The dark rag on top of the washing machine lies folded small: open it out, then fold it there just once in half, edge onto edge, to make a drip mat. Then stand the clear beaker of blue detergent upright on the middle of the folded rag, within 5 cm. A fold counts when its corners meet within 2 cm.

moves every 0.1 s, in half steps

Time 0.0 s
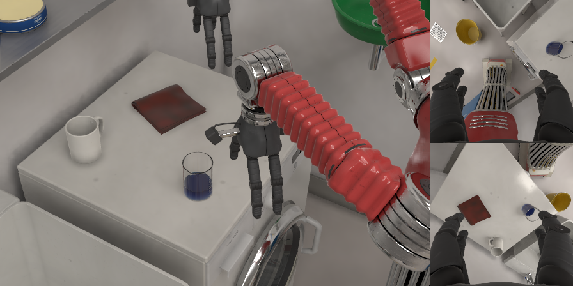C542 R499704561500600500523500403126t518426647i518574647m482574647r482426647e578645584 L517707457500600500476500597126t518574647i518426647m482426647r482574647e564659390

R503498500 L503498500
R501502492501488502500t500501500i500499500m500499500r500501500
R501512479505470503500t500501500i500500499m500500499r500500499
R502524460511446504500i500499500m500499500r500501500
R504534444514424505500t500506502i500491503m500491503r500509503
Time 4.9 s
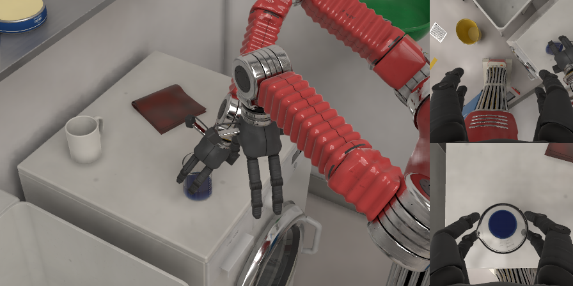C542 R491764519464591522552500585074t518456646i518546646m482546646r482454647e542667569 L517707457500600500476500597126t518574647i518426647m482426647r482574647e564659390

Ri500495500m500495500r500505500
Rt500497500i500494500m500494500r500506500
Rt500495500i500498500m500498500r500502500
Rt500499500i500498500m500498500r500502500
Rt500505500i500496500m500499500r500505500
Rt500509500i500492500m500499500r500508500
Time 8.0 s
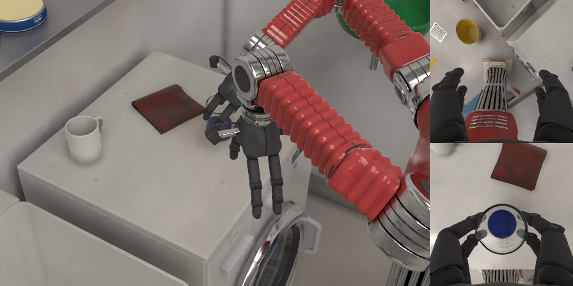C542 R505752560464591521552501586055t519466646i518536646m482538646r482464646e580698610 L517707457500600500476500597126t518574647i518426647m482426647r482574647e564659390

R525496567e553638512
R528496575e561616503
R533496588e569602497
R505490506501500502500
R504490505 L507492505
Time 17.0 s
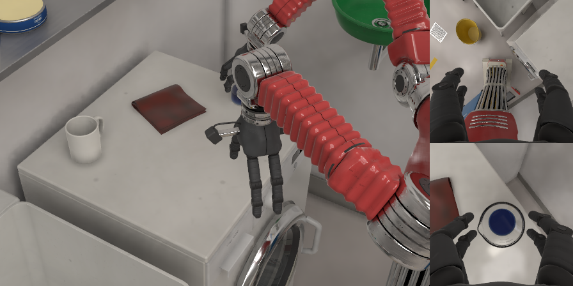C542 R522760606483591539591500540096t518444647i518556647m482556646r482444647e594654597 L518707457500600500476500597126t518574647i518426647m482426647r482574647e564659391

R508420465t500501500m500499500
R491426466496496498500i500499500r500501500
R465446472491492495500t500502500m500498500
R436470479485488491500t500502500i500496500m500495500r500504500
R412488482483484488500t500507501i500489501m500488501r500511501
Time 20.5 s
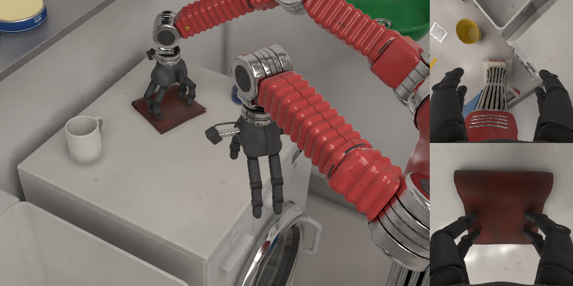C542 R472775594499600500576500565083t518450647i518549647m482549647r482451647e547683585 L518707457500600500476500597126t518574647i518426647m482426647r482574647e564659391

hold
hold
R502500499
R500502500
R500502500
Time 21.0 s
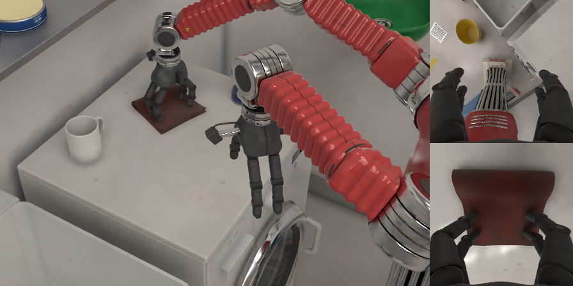C542 R472776594499600500576501565083t518450647i518549647m482550646r482451647e547683585 L518707457500600500476500597126t518574647i518426647m482426647r482574647e564659391

hold
Rr500499500
hold
R503500498
R506500485r500498500
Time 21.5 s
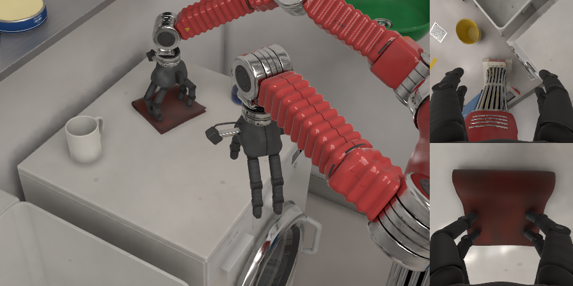C542 R472776594499600500576501565083t518450647i518549647m482550646r482451647e547683585 L518707457500600500476500597126t518574647i518426647m482426647r482574647e564659391

R512502470
R519502450502496499500m500501500
R524500433502492499500
R525502425500490500500
R526502423500492500500
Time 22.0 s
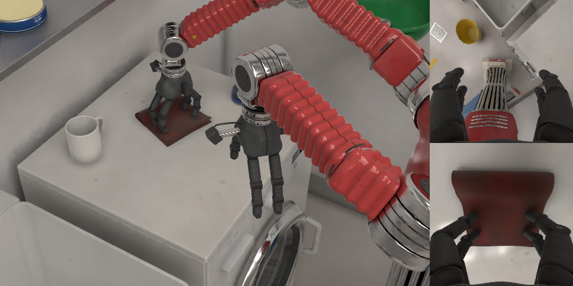C542 R476776581499600500573501568083t518450647i518549647m482550646r482450647e549677584 L518707457500600500476500597126t518574647i518426647m482426647r482574647e564659391

R526502423500492500500
R526502426502492499500
R526502423500490497500m500501501
R526502423499490498500
R526502423499492498500r500498500
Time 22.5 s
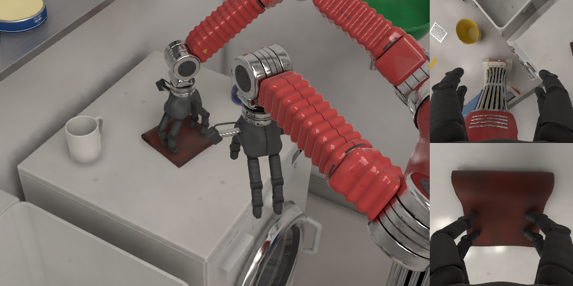C542 R482776561499600500568501574083t518450647i518549647m482550647r482451647e548671580 L518707457500600500476500597126t518574647i518426647m482426647r482574647e564659391

R528502425500492500500
R526502423500492500500
R526502426500492500500r500497500e487486474
R526502423500492500500e488500484
R526502426500492500500e487504487
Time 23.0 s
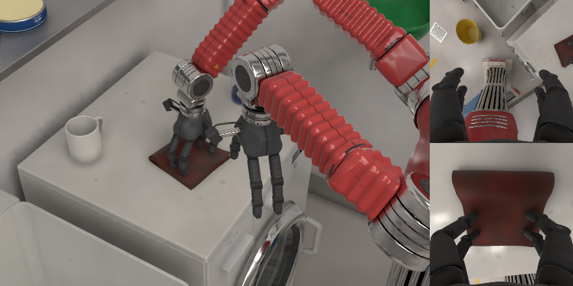C542 R488776543499600500563500578083t518450647i518549647m482550647r482451647e546666574 L518707457500600500476500597126t518574647i518426647m482426647r482574647e564659391

R526502423499490498500m500500499e486510488
R526502423499490498500e484508482
R528502425500492500500r500497500e482512484
R526502423500492500500e481508479
R525502425500492500500e478514479
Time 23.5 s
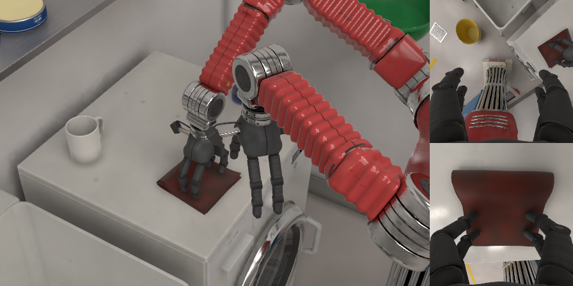C542 R495776523499600500557501582083t518450646i518549647m482550646r482450646e542668570 L518707457500600500476500597126t518574647i518426647m482426647r482574647e564659391

R526502426500492500500e477514474
R522502440500492500500e480508475
R517500456e485508481
R510502477e490510490
R505502491m500501501
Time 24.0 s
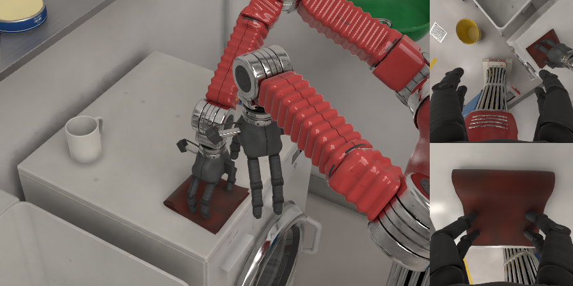C542 R499776510499600500552501585084t518450646i518549647m482550646r482450646e538670565 L518707457500600500476500597126t518574647i518426647m482426647r482574647e564659391

hold
hold
hold
R503488500
R504472502501498502500t500502500i500499500m500499500r500501500
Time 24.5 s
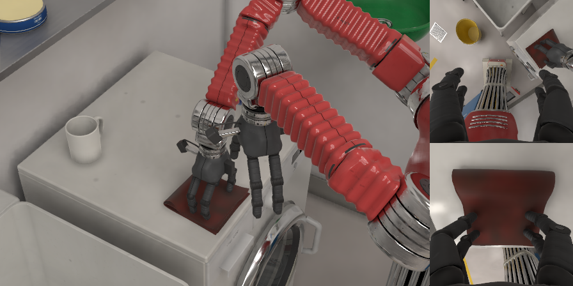C542 R499775510499600500552501585083t518450646i518549647m482550647r482449647e538670566 L518707457500600500476500597126t518574647i518426647m482426647r482574647e564659391

R511460504507498512500t500501500m500499500e517480512
R521456507516500523500t500510500i500486500m500485500r500516500e521474511
R531462507524500537500t500501500i500499500m500499500r500501500e517476505
R535472506529500543500t500502500i500498500m500499500r500502500e505484493
R530480502522500538500t500502500i500499500m500500499r500501500e497496490
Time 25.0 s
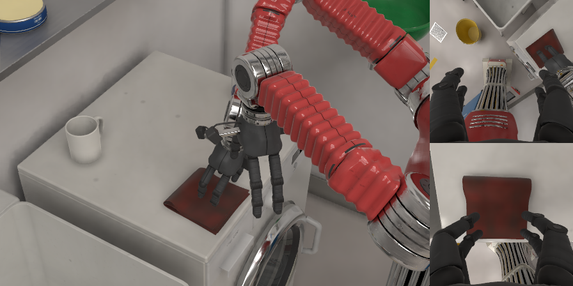C542 R504766512476596514552500586074t518454647i518544647m482545647r482455647e542664567 L518707457500600500476500597126t518574647i518426647m482426647r482574647e564659391

R521486501517500528500t500508500i500496500m500496500r500505500e491504489
R511490501510500515500t500504500i500495500m500495500r500505500e492508493
Rt500504500i500495500m500495500r500505500
Rt500503500m500495500r500504500
Rt500508499i500490499m500490499r500510499
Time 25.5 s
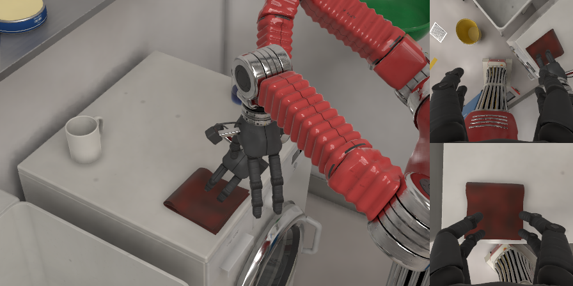C542 R506764512463591521551501586061t518462647i518539647m482539647r482461647e541665566 L518707457500600500476500597126t518574647i518426647m482426647r482574647e564659391

Rt500501500i500499500m500499500r500501500
Rm500501500r500499500
R503498500i500503500m500503500r500497500
R502500503m500501500r500499500
hold
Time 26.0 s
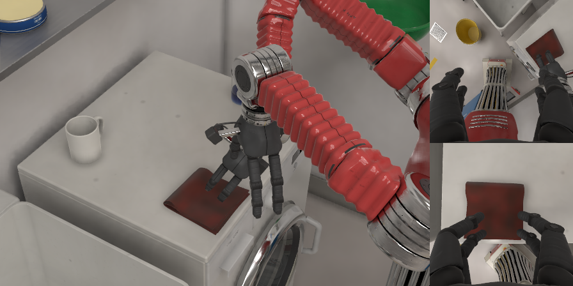C542 R506765512463591521551500586058t518463647i518537647m482537647r482463646e541665566 L518707457500600500476500597126t518574647i518426647m482426647r482574647e564659391

hold
hold
R504510502500502500500
R507524502500504500500
R508532504500504500500
R507530505501504502500
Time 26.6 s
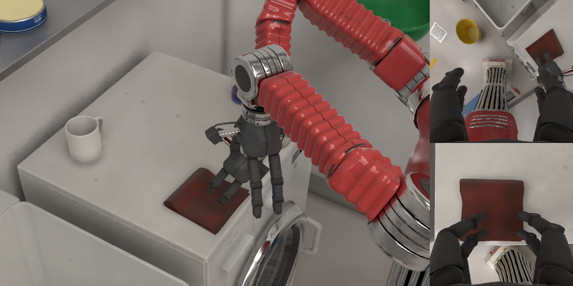C542 R507769513464591522553500585058t518463647i518537647m482537647r482463646e540667565 L518707457500600500476500597126t518574647i518426647m482426647r482574647e564659391

R505518503
R504506502500500500500
hold
hold
hold
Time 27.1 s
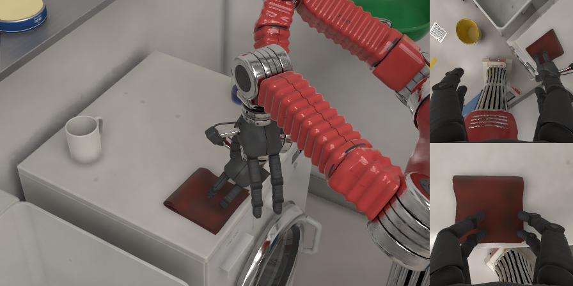C542 R507772513464591523554500584058t518463647i518537647m482537647r482463646e538669565 L518707457500600500476500597126t518574647i518426647m482426647r482574647e564659391

hold
R502496499
hold
R499496498
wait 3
R503506500
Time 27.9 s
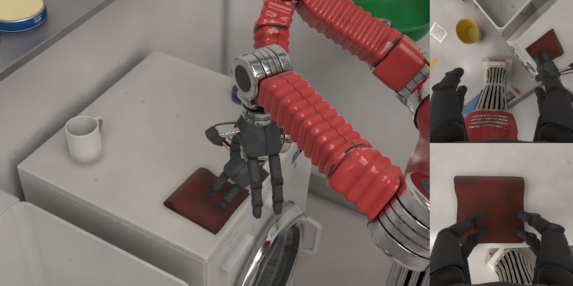C542 R507772513464591523554500584058t518463647i518537647m482537647r482463646e538669564 L518707457500600500476500597126t518574647i518426647m482426647r482574647e564659391

R503512500
R503510500
hold
hold
Rt500502500i500498500m500498500r500502500
Rt500505500i500495500m500495500r500505500
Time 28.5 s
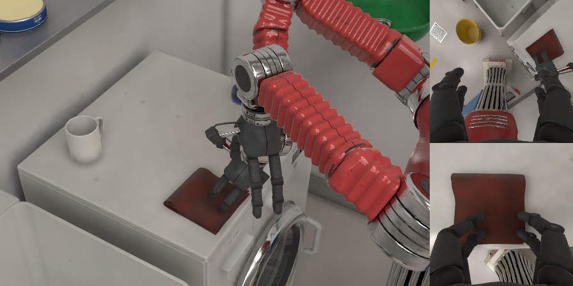C542 R507774513464591523554500584056t518464647i518536647m482536647r482464646e538670564 L518707457500600500476500597126t518574647i518426647m482426647r482574647e564659391

hold
Rt500505500i500495500m500495500r500505500
Rt500505500i500495500m500495500r500505500
Rt500505500i500495500m500495500r500505500
Rt500505500i500495500m500495500r500505500
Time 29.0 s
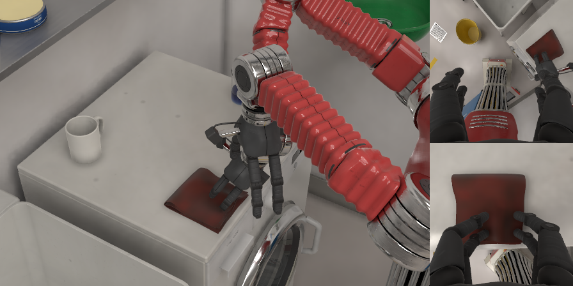C542 R507774513464591523554500584041t518472647i518529647m482530647r482469647e538670564 L518707457500600500476500597126t518574647i518426647m482426647r482574647e564659391

Rt500505500i500495500m500495500r500505500
Rt500505500i500495500m500495500r500505500
Rt500505500i500495500m500494500r500505500
Rt500505500i500495500m500494500r500505500
Rt500505500i500495500m500494500r500505500
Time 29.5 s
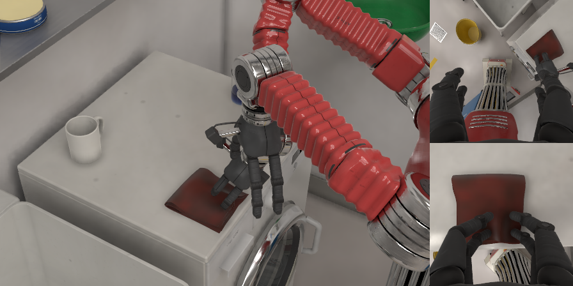C542 R507774513464591523554500584025t518480647i518521647m482525647r482473647e538670564 L518707457500600500476500597126t518574647i518426647m482426647r482574647e564659391

Rt500505500i500495500m500494500r500505500
Rt500505500i500495500m500493499r500506500
Rt500505500i500495500m500493499r500506500
Rt500505500i500495500m500493499r500506500
Rt500505500i500495500m500493499r500507499
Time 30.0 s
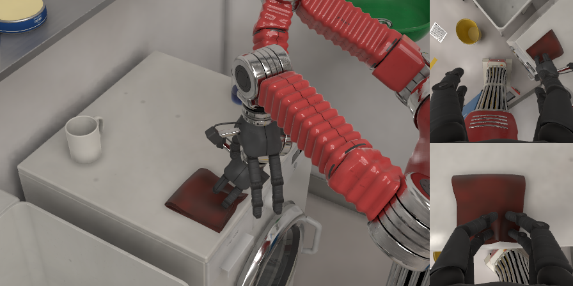C542 R507774513464591523554500584010t518488647i518514647m482519647r482477647e538670564 L518707457500600500476500597126t518574647i518426647m482426647r482574647e564659391

Rt500505500i500495500m500494499r500507499
Rt500505500i500495500m500494500r500507499
Rt500505500i500495500m500494500r500506500
Rt500505500i500495500m500494500r500506500
Rt500505500i500494500m500493499r500506500
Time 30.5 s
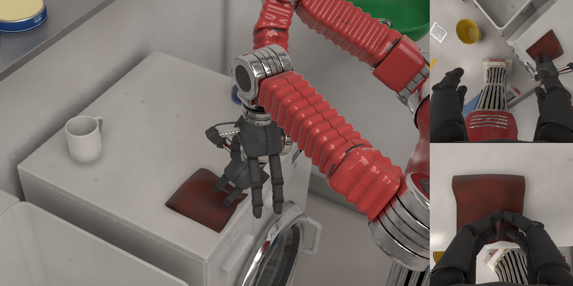C542 R507774513464591523554500584000t518495647i518508647m482515648r482483648e538670564 L518707457500600500476500597126t518574647i518426647m482426647r482574647e564659391

Rt500506500i500494500m500492499r500507500
Rt500505499i500492499m500497499r500508499
Rr500508499
Rr500509499
Rr500508499
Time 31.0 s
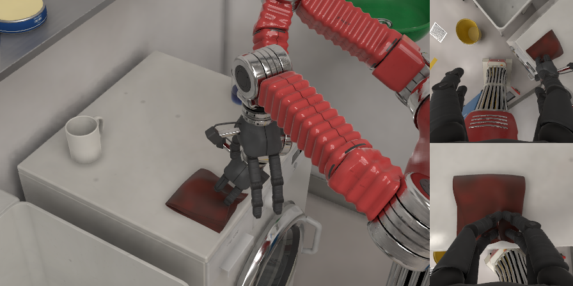C542 R507774513464591523554500584000t518495648i518507649m482514648r482489648e538669564 L518707457500600500476500597126t518574647i518426647m482426647r482574647e564659391

Rt500509496i500486494m500490496r500510496
Rt500521488i500470482m500473486r500526485
Rt500531480i500457468m500460475r500538473
Rt500533476i500454462m500460471r500539470
R500496500t500532477i500454463m500460472
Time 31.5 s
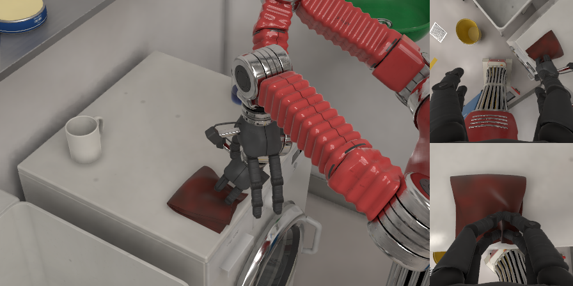C542 R507774513464591523554500584000t519498647i518507649m482509645r482494646e538670564 L518707457500600500476500597126t518574647i518426647m482426647r482574647e564659391

R498488501r500538471
R497478502
R497466502
R497462502
R498466504
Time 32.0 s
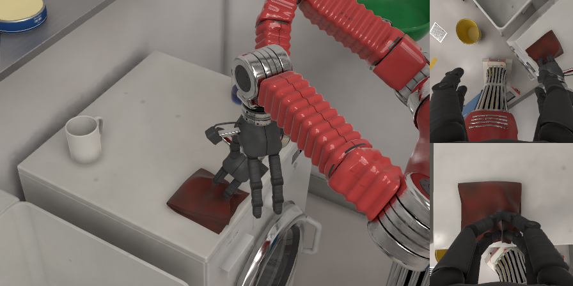C542 R506768514464591523554500584000t519498647i518507649m482509645r482494646e540667566 L518707457500600500476500597126t518574647i518426647m482426647r482574647e564659391

R498476504
hold
hold
hold
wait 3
R492482506t500526483i500459471m500467479r500532478
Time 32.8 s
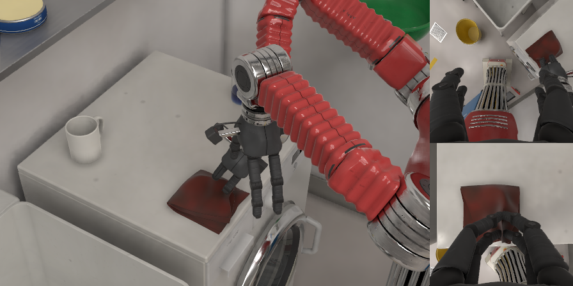C542 R506766514464591523554500584000t519498647i518507649m482509645r482494646e541665567 L518707457500600500476500597126t518574647i518426647m482426647r482574647e564659391

R478468514t500521488i500467480m500475487r500524486
R466450524t500516491i500473485m500481491r500518490
R456438532t500514493i500477488m500485493r500514493
R449436535t500512494i500480490m500488495r500512494e529494533
R446444538t500511495i500482492m500490496r500510496
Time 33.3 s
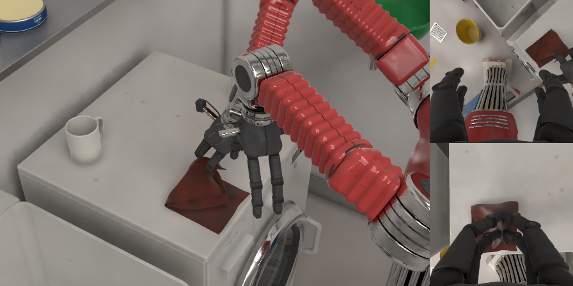C542 R495753521464591523554500584000t519497647i518507649m482510646r482493646e548663573 L518707457500600500476500597126t518574647i518426647m482426647r482574647e564659391

R439452543498500497500t500510496i500484493m500492497r500508497
R436460545496500495500t500509496i500485493m500493497r500507497
R432472546496500495500t500509496i500486493m500494497r500507497
R430484547498500497500t500508496i500486494m500494498r500506497
R432502546i500487495m500494498r500505498
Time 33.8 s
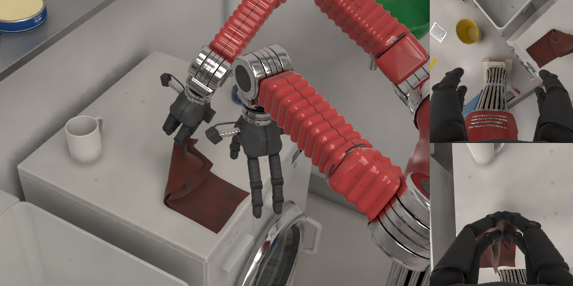C542 R477746533468593520554500584000t519496648i518507649m482511646r482493646e550665578 L518707457500600500476500597126t518574647i518426647m482426647r482574647e564659391

R433514545500500500500t500508497m500494498
R436528545
R438536544500500500500t500507497i500487494m500495498e474534493
R441548541498500497500e470542491
R444554539494500492500r500504498
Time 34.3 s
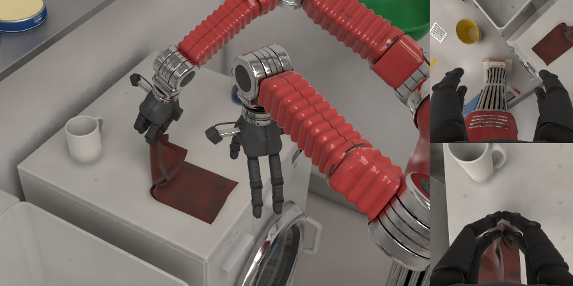C542 R461756543471594519554500584000t519496648i518507649m482511646r482493646e544672575 L518707457500600500476500597126t518574647i518426647m482426647r482574647e564659390

R450558534493500491500i500488495
R453560531491500489500
R460558526494500492500
R469548522
R480534516
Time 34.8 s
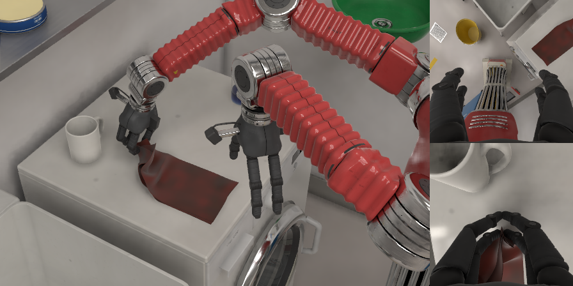C542 R450771550478596514554500584000t519496648i518507649m482511646r482493646e535683569 L517707457500600500476500597126t518574647i518426647m482426647r482574647e564659390

R487522510498500501500
R494510505
R500502503500500500500
hold
hold
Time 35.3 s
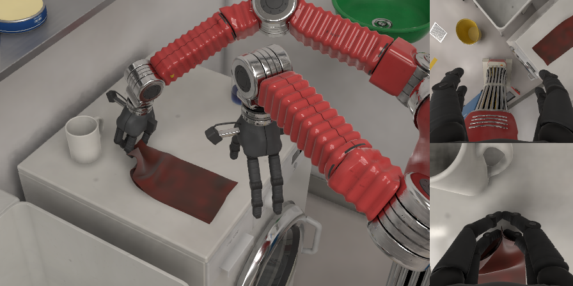C542 R449773551478597514554500584000t519496648i518507649m482511646r482493646e534686568 L518707457500600500476500597126t518574647i518426647m482426647r482574647e564659391

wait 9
Rt500503498i500492496m500498499r500501499
Rt500490499i500505498m500507500r500491501
Rt500480499i500519498m500517500r500481501
Rt500477499i500523498m500519500r500479500
Rt500483499i500518499r500485500
